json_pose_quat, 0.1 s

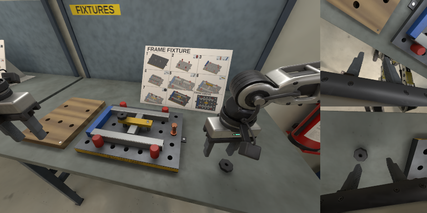R 313 -200 71, 0 0 -100, 5 100 0, 59. L 375 323 132, 0 0 -100, 2 -100 0, 46. Base. Head -6 37. Camera 126 -8 394, 79 -8 -61, -10 -100 0
{"right": {"position": [0.313, -0.200, 0.071], "rotation": [0.002, 0.026, 1.000, 0.001], "gripper": 0.059}, "left": {"position": [0.375, 0.323, 0.132], "rotation": [0.000, 1.000, 0.011, -0.001], "gripper": 0.046}, "base": [0.000, 0.000, 0.000], "head": [-0.100, 0.650]}

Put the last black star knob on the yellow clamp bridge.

{"right": {"position": [0.299, -0.224, 0.066], "rotation": [-0.001, -0.038, 0.999, 0.000]}, "left": {"position": [0.375, 0.322, 0.132], "rotation": [-0.001, 1.000, 0.011, -0.001]}}
